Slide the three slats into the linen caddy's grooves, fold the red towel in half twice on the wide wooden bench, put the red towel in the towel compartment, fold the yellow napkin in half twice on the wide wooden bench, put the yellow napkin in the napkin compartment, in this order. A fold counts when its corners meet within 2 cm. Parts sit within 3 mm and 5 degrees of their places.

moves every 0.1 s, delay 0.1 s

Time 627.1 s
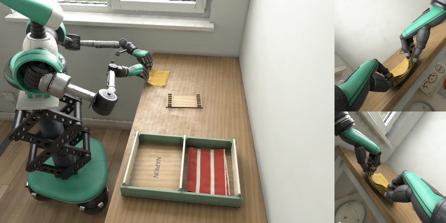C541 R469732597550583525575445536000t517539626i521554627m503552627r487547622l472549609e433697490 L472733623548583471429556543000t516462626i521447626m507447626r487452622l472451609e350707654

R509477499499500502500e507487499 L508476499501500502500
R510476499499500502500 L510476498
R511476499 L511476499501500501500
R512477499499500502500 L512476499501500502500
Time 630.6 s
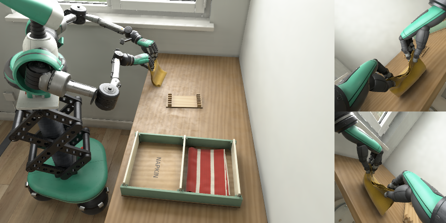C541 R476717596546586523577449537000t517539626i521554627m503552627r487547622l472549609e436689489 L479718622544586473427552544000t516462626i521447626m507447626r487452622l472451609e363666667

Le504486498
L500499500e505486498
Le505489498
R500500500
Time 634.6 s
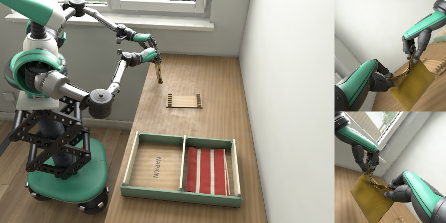C541 R486698582546579541559438552000t518539626i521554627m503552627r487547622l472549609e435679465 L481699609559579483424561521000t515461626i521447626m507447626r487452622l472451609e364655666

R501500498499499500500e500494498 L499499497
R500500499
hold
hold
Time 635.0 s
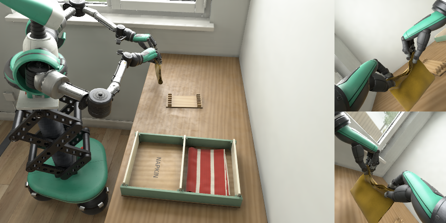C541 R486698582546579541559439553000t518539626i521554627m503552627r487547622l472549609e435678464 L481699608559579484424561521000t515461626i521447626m507447626r487452622l472451609e365655666

hold
hold
hold
R500498499 L501499499
R501497498 L502498498500500501500
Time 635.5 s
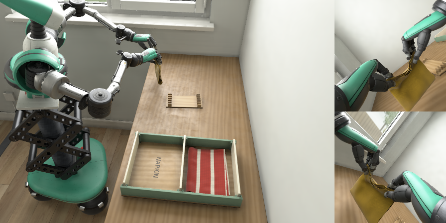C541 R486698581546579541559439553000t518539626i521554627m503552627r487547622l472549609e435678464 L481699608559579484424561521000t515461626i521447626m507447626r487452622l472451609e365655666

R503496496500499501500 L503496496
R505495493499499502500 L504494493501499502500
R508492490498499502500 L506491490501499502500
R509490488498499502500 L508490488501499503500
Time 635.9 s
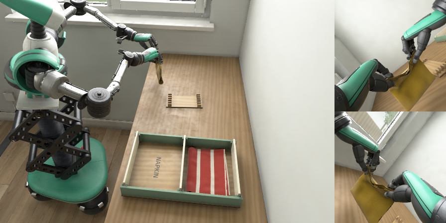C541 R489696578543581540560441555000t518539626i521554627m503552627r487547622l472549609e434675462 L483696605557581485422559520000t515461626i521447626m507447626r487452622l472451609e368651664

R510490487498499502500 L509490487501499503500
R509490487498499502500 L509490487501499503500
R510490488498499502500 L508490487501499503500
R510490488498499502500 L508490487501499502500
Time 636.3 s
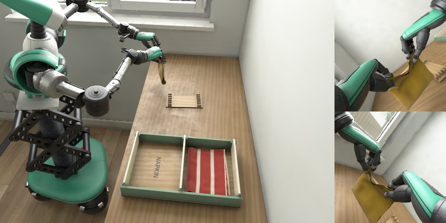C541 R493692573540583538560445557000t518539626i521554627m503552627r487547622l472549609e434670459 L487692599553584487419555520000t515461626i521447626m507447626r487452622l472451609e374644659

R509490488498499502500 L508490487500498502500
R509491488498499502500 L509490487500498503500
R510491488498499502500 L509490488501499503500
R510491487498499502500 L508490488501499503500
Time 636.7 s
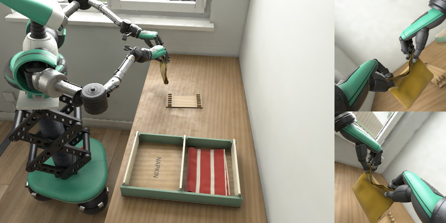C541 R497688568537585536561448560000t518539626i521554627m503552627r487547622l472549609e433665457 L491688594550586488417552519000t515461626i521447626m507447626r487452622l472451609e380638654

R510490487498499502500e498486495 L508490488501499503500
R509490488498499502500 L508490488501499502500
R509490487498499502500 L508490488501499502500
R509491487498499502500 L508489489501499503500
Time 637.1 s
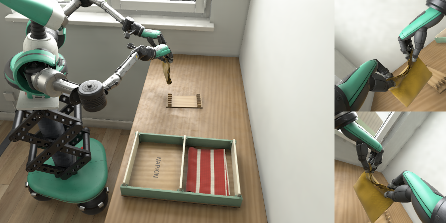C541 R501685563534588535562452562000t518539626i521554627m503552627r487547622l472549609e432660455 L494684589547587490414548518000t515461626i521447626m507447626r487452622l472451609e384632647

R510490487498499502500 L508490488501499503500
R509490488498499502500 L508490488501499502500e508493486
R507492490498499502500 L507492490501499502500
R506494492 L505493492500499502500
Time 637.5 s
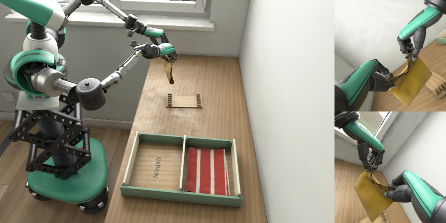C541 R504681558531589533562455564000t518539626i521554627m503552627r487547622l472549609e431658454 L498681584544590491412545518000t515461626i521447626m507447626r487452622l472451609e388628640

R505493495499500501500 L504494494500499501500
R502496496 L502498497
hold
L500499500
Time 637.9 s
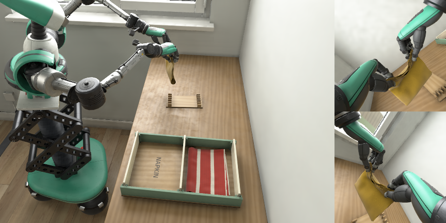C541 R506680556530590532562456565000t517539626i521554627m503552627r487547622l472549609e431657454 L499680582543590492412544517000t515461626i521447626m507447626r487452622l472451609e389627638

hold
hold
R500499500
B500496497
B499488492
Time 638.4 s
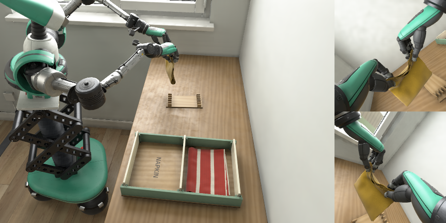C541 R506680556530590532562456565000t517539626i521554627m503552627r487547622l472549609e431657453 L499679582543590491412544517000t515461626i521447626m507447626r487452622l472451609e389627637

L500500498 B498479486
R500500494500500500500 B497470480
B496462474
B495456469
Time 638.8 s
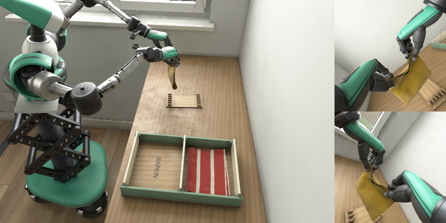C541 R508680538531590530566457562000t517539626i521554627m503552627r487547622l472549609e428657436 L502680564543590489413544521000t515461626i521447626m507447626r487452622l472451609e397627622

B494451466
B494447463
B494444461
B493442460
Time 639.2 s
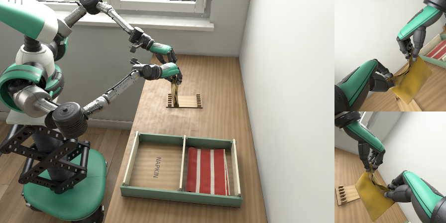C541 R510679498534590526572457555000t517539626i521554627m503552627r487547622l472549609e419657404 L507680525541590485415544530000t516461626i521447626m507447626r487452622l472451609e408627593

B493443460
B494445462
B494449465
B495453468
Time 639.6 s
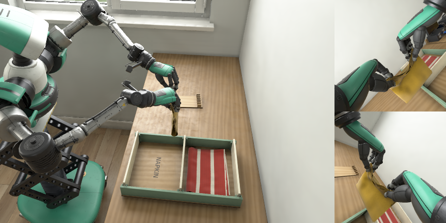C541 R506680453537590523578457546000t517539626i521554627m503552627r487547622l472549609e405657372 L507680480539590480420544540000t516461626i521447626m507447626r487452622l472451609e416627561

B496460472
B497467477
B497476483
B499484489
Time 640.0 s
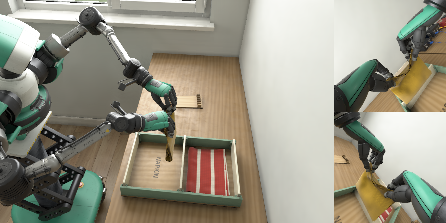C541 R501680424539590520581457539000t517539626i521554627m503552627r487547622l472549609e395657353 L504680451537590478423544546000t516461626i521447626m507447626r487452622l472451609e420627541

L500499504500500500500
hold
hold
hold
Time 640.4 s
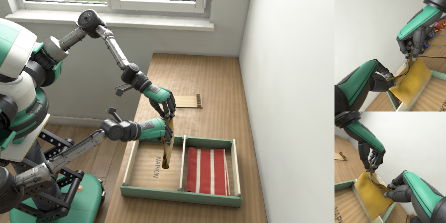C541 R500680420539590519582457538000t517539626i521554627m503552627r487547622l472549609e394657351 L503680447537590477423544547000t516461626i521447626m507447626r487452622l472451609e420627538

hold
hold
hold
hold
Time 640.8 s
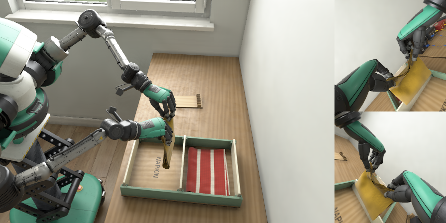C541 R500680420539590519581457538000t517539626i521554627m503552627r487547622l472549609e394657351 L503679447537590477424544547000t516461626i521447626m507447626r487452622l472451609e420627538

hold
hold
hold
hold
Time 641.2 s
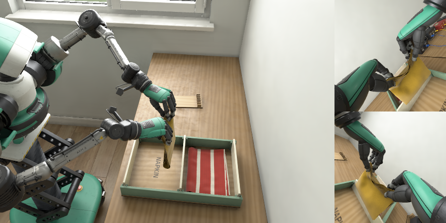C541 R500680420539590519581457539000t517539626i521554627m503552627r487547622l472549609e394657351 L503679447537590477424544547000t516461626i521447626m507447626r487452622l472451609e420627538

hold
hold
R501501500 L501501500
R503503500 L502503500
R506506500 L505506501
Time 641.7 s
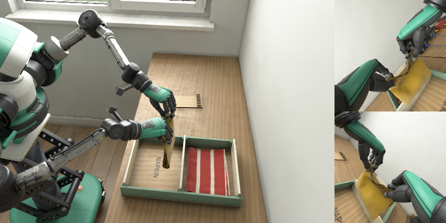C541 R501680420539590519582457539000t517539626i521554627m503552627r487547622l472549609e395658352 L504680447537590477423544547000t516461626i521447626m507447626r487452622l472451609e421627538

R509508500 L508508501
R511510500 L510510501
R511512500500499500500 L511512501500499500500
R510513500 L510513501
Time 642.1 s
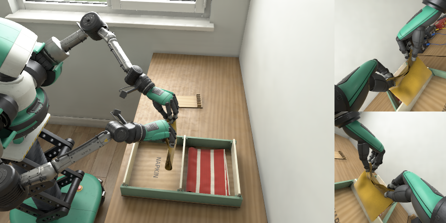C541 R505684420539590519581457539000t517539626i521554627m503552627r487547622l472549609e397659354 L507684447537590477423544547000t516461626i521447626m507447626r487452622l472451609e423631537

R509513499 L508515501
R506515500 L506515501
R504516500 L505516501
R502516499 L504516501
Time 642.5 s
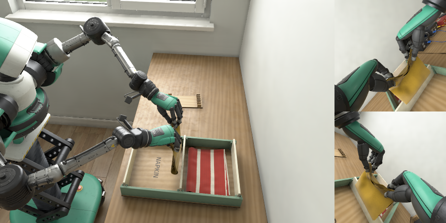C541 R508691421539590519581457539000t517539626i521554627m503552627r487547622l472549609e399662355 L511692447537590477423544547000t516461626i521447626m507447626r487452622l472451609e426636536

R501516499 L503516500e504509498
R502516499 L502516500
R503516499 L502517500
R504516499 L504516500
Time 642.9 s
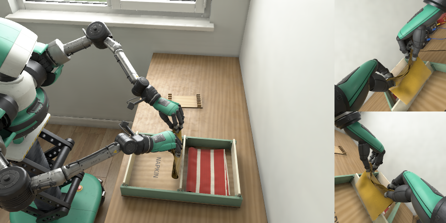C541 R510698420539590519581457539000t517539626i521554627m503552627r487547622l472549609e400665356 L512699447537590477423544547000t516461626i521447626m507447626r487452622l472451609e428641535

R504516499e502503502 L505515500
R503516499 L504516500
R501514499 L502515501
R494511500499500500500 L495512501
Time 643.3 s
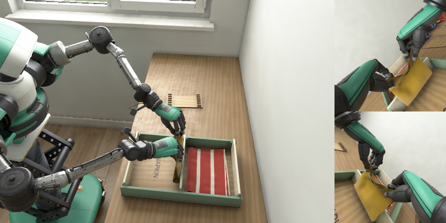C541 R511705420539590519581457539000t517539626i521554627m503552627r487547622l472549609e401667357 L514705447537590477423543547000t516461626i521447626m507447626r487452622l472451609e429646535

R488507501 L487508502500500501500
R484505501499500501500 L483505502501500501500e498500508
R484504501 L483505502501500501500
R485505501500500502500 L484507503501500501500
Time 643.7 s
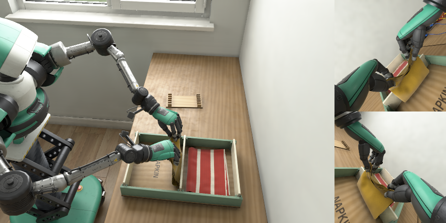C541 R505708421538591518581458540000t517539626i521554627m503552627r487547622l472549609e398668354 L508709448536591478423542547000t516461626i521447626m507447626r487452622l472451609e429648538

R485508502499500502500 L484509502501500502500
R486509501499500502500 L485509502501501502500e498498505
R486510501499500502500 L485509502502501502500
R486509501499500503500 L486509502502501502500
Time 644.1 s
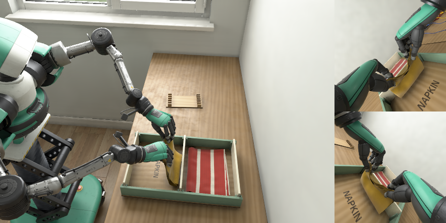C541 R499712421536592517582460540000t517539626i521554627m503552627r487547622l472549609e395670352 L501713448534592479422540548000t516461626i521447626m507447626r487452622l472451609e428648541

R487509501498499503500 L487510502502501503500i497528486
R488509501 L488509503
R490508500499500502500 L490508503501501502500
R493506500 L493506501
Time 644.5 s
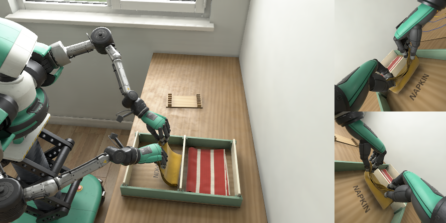C541 R494716422533593516583464542000t517539626i521554627m503552627r487547622l472549609e393671350 L496717449531593480422537550000t516461626i521447626m507447626r487452622l472451609e428649542

R495504500499500501500 L497503501501501501500
R497502499 L499501501
hold
hold
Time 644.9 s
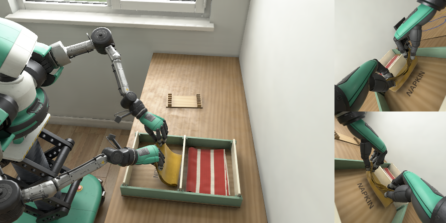C541 R493718422532593516584464542000t517539626i521554627m503552627r487547622l472549609e392671350 L495718449530593480422536551000t516461626i521447626m507447626r487452622l472451609e428649542

hold
R499501499 L499501501
R498502499 L499502500
R497504500 L497504500
R495506500500500501500 L495505501
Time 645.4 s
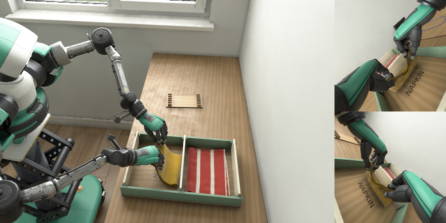C541 R492719422532594516584465542000t517539626i521554627m503552627r487547622l472549609e392672350 L494720449530594480422535551000t516461626i521447626m507447626r487452622l472451609e428650542

R494508500 L494507502
R493509500 L494508502
R493509500 L494509502501500501500
R492510500 L493509501
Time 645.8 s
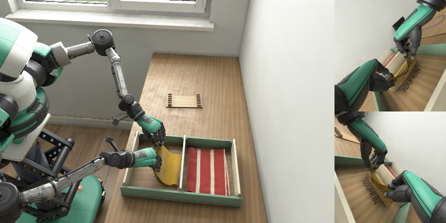C541 R489723422531594516584465542000t517539626i521554627m503552627r487547622l472549609e390674349 L491723449529594481421535551000t516461626i521447626m507447626r487452622l472451609e428652544

R493509501 L493510501e501503499
R493509501499500501500e498500499 L494510501
R494510501 L494510501
R494509500 L494510502
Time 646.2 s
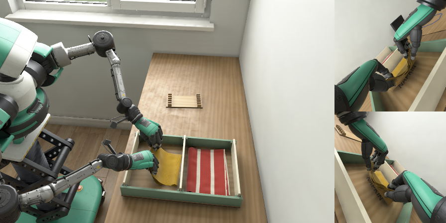C541 R486728423530594515584466542000t517539626i521554627m503552627r487547622l472549609e389675349 L488728449529594481421535551000t516461626i521447626m507447626r487452622l472451609e428654544

R494511500 L494512502501500501500
R495510500499500501500 L495511501
R496510499 L496509501
R496508500 L497508501501500501500
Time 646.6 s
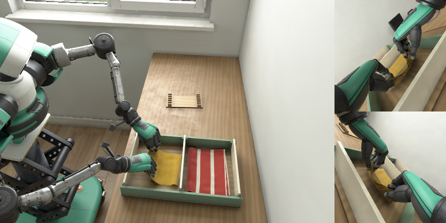C541 R484732423529594515584467543000t517539626i521554627m503552627r487547622l472549609e388677348 L486732450528594482421533551000t516461626i521447626m507447626r487452622l472451609e428657544

R497505500 L497506502
R499503499 L498503501
R500501499 L500501501
hold
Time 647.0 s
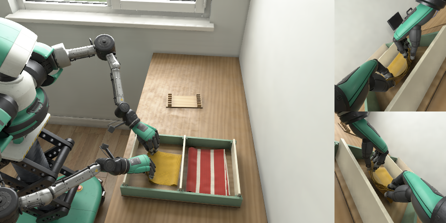C541 R483733423529594515584467543000t517539626i521554627m503552627r487547622l472549609e388678348 L486734450527595482421533552000t516461626i521447626m507447626r487452622l472451609e428658544

L500500501
hold
Rt504546474i497474487m502486492 Lt505455474i497527486
Rt502534483i498482492m502492495r500505500l499505501 Lt503467484i498518492m498508495r500496500l499495501
Rt499509494i499501498m500506498r500510500l499512501 Lt501491495i500499499m497496498r500488500l499488501
Rt497490499i500512500m498513499r500518500l500518500 Lt499509498i499492498m498488499r500485500l500482501
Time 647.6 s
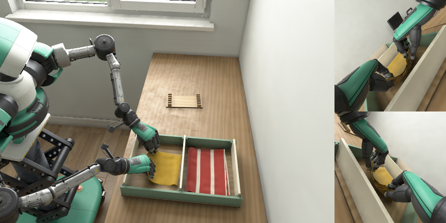C541 R483733423529594515584467543000t518540626i520555627m505552627r487549622l472551610e388678348 L486734450527595482421532552000t516461626i523447627m506445627r487450622l472449609e428658544

Rt497486499i502514500m499513499r500513500l501515499 Lt499513499i499488499m499488499r500485499l500488500
Rt497483500i501511499m500511500r501509500 Lt499516500i498486499m499490500r501491499l501493499
Rt499492500i500503499m500504500r500505500 Lt500508500i499492500m500496500l501496499
Rt500498500r500503500 Lt500502500i500498500m499500500
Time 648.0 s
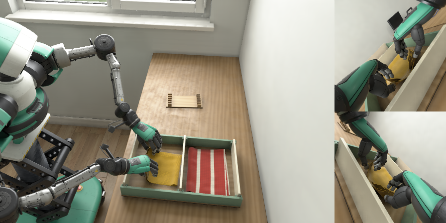C541 R483733423529595514584467543025t515527624i521569626m504567625r487564622l473568609e388678348 L486734450527595482421532552025t515473624i521433625m504433625r487434621l472434609e428658544

Ri500498500l500501500 Lt500499500m500501500r500499500
Rt500501500
Rt500501500
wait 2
R499498500 L499498500
R498496500t500499500i500501500m500501500r500501500l500501500 L499497500i500499500m500499500r500499500l500499500
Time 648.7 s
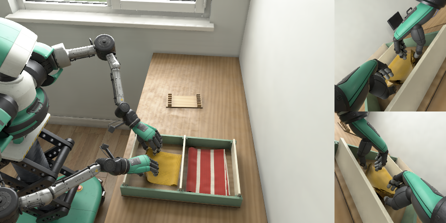C541 R483733423529595514584467543024t515527624i521567625m504567625r487567622l472569609e388678348 L486733450527595482421532552025t515473624i521433625m504433625r488433621l473431609e428658544

R498494500 L498494500
R497492500t500498500i500502500m500502500r500502500l500502500 L496492500t500501500i500498500m500498500r500498500l500498500
R495490501 L495490500
R493490501t500498500i500502500m500502500r500503500l500503500 L494489501t500503500i500498500m500498500r500498500l500497500
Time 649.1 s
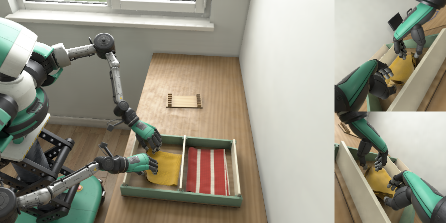C541 R482730423530594514584467543028t515526624i521568625m504568625r487569622l472571609e387677347 L484730450527595482421532552027t515474624i521432625m504432625r488431621l473430609e428656545

R493489501t500498500 L493489501
R494488501t500498500i500502500m500502500r500502500l500502500 L494488501t500503500i500497500m500497500r500497500l500497500
R495488501t500498500i500502500m500502500r500502500l500502500 L494489501e498490502
R495488502t500498500i500502500m500502500e499492498 L495489501t500503500i500497500m500497500r500497500l500497500
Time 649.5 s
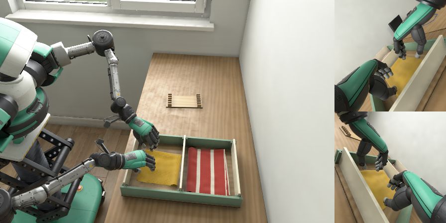C541 R479725423530594514584467543032t515523624i521571626m504571625r487572622l472573609e385675346 L481725451527595482421532552033t515477624i521429625m504429625r487428622l473426609e427653547

R495487501500500501500t500497500i500503500m500503500r500502500l500503500 L495489500r500498500
R497486500i500502500 L497487500t500503500i500497500m500497500r500497500l500497500
R497488500t500497500i500503500m500503500r500503500l500503500 L497488500501500501500t500503500
R498487500499500501500 L499487500t500503500i500497500m500497500r500497500l500497500
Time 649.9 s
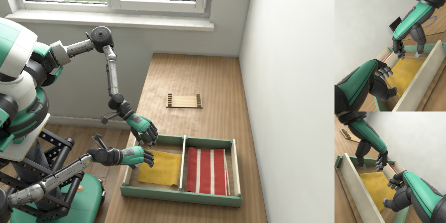C541 R478720423529595514585468542037t515521624i521573626m504574625r487573622l472576609e385672345 L480720451527595483421532552039t515480624i521426625m504426625r487425622l473423609e426649547

R499487500499500502500t500497500i500503500m500503500r500503500l500503500 L499487500501500501500
R500487501l500502500 L500487501501500502500t501503500i500497500m500498500r500497500l500497500
R500487501500500501500t501497500i500503500m500503500r500503500l500503500 L500487501m500498500
R500488499499500502500 L500486500500500501500t500503500i500498500m500498500r500498500l500498500
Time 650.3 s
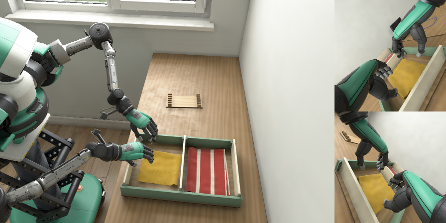C541 R477714424527595513585470543043t515518624i521576626m504577625r487577622l472579609e385669345 L480715451525595484420530552045t515483624i521423625m504423625r487422622l473420609e424645547

R500487498t500497500i500502500m500502500r500503500l500502500 L500486501501500501500e496487499
R501487498i500502500l500502500 L500487502501500501500t500502500i500498500m500498500r500498500l500498500
R501487498500500501500t500497500i500502500m500502500r500502500 L501487502501500501500
R501489497499500502500i500502500l500502500 L501488502t500502500i500497500m500497500r500497500l500498500
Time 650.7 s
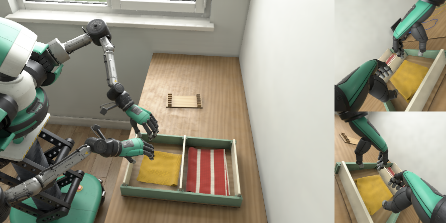C541 R478708422525596512586472543049t515515624i521579626m504579625r487580622l472582609e385667345 L480709452523596485419528552049t515485624i521421625m504421625r487420622l473418609e423640548

R501488497t500498500i500502500m500502500r500502500l500502500 L501487502501500501500r500498500
R501487497499500501500t500498500i500502500m500502500r500502500l500502500 L501487502501500502500t500502500r500498500l500498500e495487499
R501488497t500498500 L501488502
R501491498500500501500i500501500l500501500 L501490501t500502500m500499500r500499500
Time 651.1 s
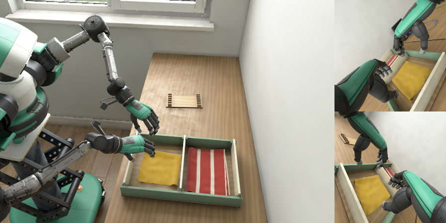C541 R478704421523597511586474543053t515513624i521581626m504581625r487581622l472584609e386665345 L480704452522597486419526553053t515487624i522419625m504419625r487418621l473416609e421636548

R500493499500500501500r500501500 L501492501
R500496500 L501495501501500501500
hold
L500499500500500500500
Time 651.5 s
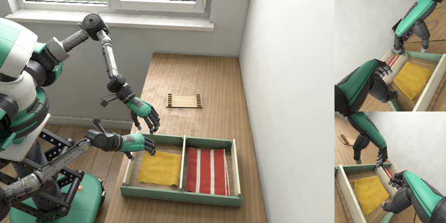C541 R478702421522597511587475543054t515512624i521581626m504581625r487582622l472584609e386664345 L481702453521597487419525553055t515488624i522419625m504418625r487418621l473416609e420634547

hold
hold
R498499499t500498500i500502500m500502500r500501500l500501500 L498498501t500501500i499498500m500499500r500499500l500498500
R497497498i500503500m500503500r500502500l500502500 L497497503t500502500i499497500m500498500r500498500l500497500
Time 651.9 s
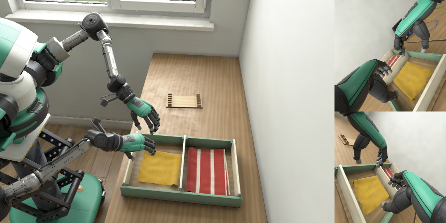C541 R478702421522597511587475543055t515511624i521582626m503582625r487583622l472585609e386664345 L480702453521597486419525553056t515489624i521418625m504418625r487417621l473415609e420634548

R495493497t500495500i500505500m500505500r500505500l501504500 L496494505t500505500i500495500m500495500r500495500l500496500
R492490496t500498500i500502500m501502500r501502500l501502500 L494491506t500502500i500498500m501498500r500498500l500499500
R490488495t500493500i500506500m501506500r501507500l500506499 L492488508t500506500i500494500m501494500r500493500l500496499
R489487493t500498500i500502500m500502500r500502500l500502500 L490487509t500502500i500498500m500498500r500498500l500498500
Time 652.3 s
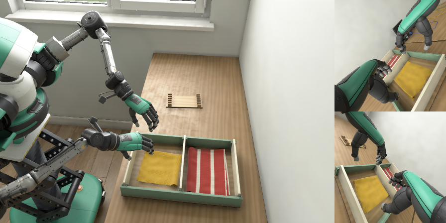C541 R475698419523597511587475543063t515508624i521586626m504586625r488586622l473589609e383663343 L478698456521597486419525553063t515492624i521414625m504414625r487414622l473412609e418633551

R488487493t500493500i500507500m500507500r500507500l500503499 L490487510t500507500i500493500m500493500r500493500l500494499
R488487493t500498500i500502500m500502500r500502500l500501500 L490489510t500502500i500499500m500499500r500499500l500499500e490492510
R487488493500501501500t500492500i500507500m500507500r500507500l500506497 L490490510t500507500i500494500m500494500r500494500l500495498
R486489492t500497500i500502500m500503500r500502500l500503499 L489490510500499500500t500502500i500499500m500499500r500499500l500498499
